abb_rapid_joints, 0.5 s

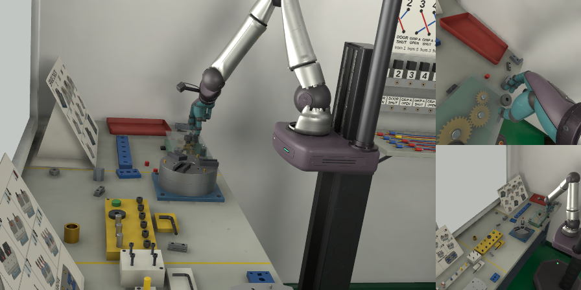R joints 47 28 19 124 97 -40 -50, 358 -278 71, -1 0 -100, 1 -100 0, 44, tips 15 17 125, 24 76 126, 7 76 125, -10 41 66, -21 39 60. Torso joints 705. Base. Camera 806 1627 631, -26 -92 -30, -97 23 11
MoveAbsJ [46.8,27.7,18.9,124.4,97.2,-40.0,-50.0], vmax, fine, tool0;
g_MoveTo 44.2;
Set_thumb [15.0,16.9,124.6];
Set_index [23.9,75.9,125.7];
Set_middle [6.5,76.2,125.3];
Set_ring [-9.8,40.7,65.5];
Set_little [-21.2,38.8,59.7];
Set_torso [705.1];
Set_base [0.0,0.0,0.0];

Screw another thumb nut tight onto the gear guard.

MoveAbsJ [76.0,26.7,31.6,130.3,30.2,-11.5,-45.1], vmax, fine, tool0;
g_MoveTo 44.6;
Set_thumb [15.0,17.0,124.7];
Set_index [23.8,76.5,125.6];
Set_middle [6.5,76.5,125.3];
Set_little [-21.1,38.8,59.8];
